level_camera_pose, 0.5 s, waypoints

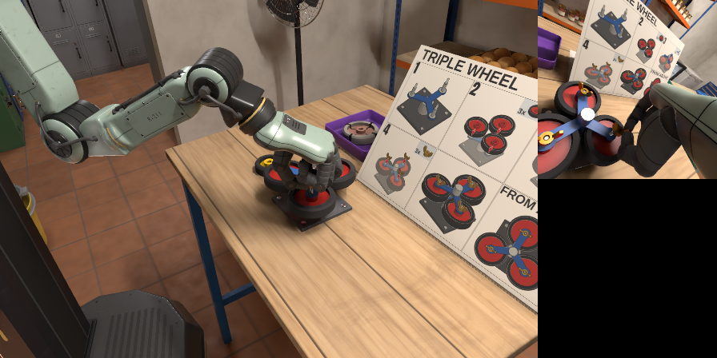R 39 441 589, 6 100 -2, 99 -7 -15, 0, tips 22 44 128, 25 63 130, 8 54 76, -14 52 67. Camera 1377, -5 57 82, 100 9 0
R510610397506600498599493485000t500500500i500500500m500500500r500500500

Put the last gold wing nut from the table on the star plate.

R510612398506600499599493485000t501505498i501496497m500499501r500499501
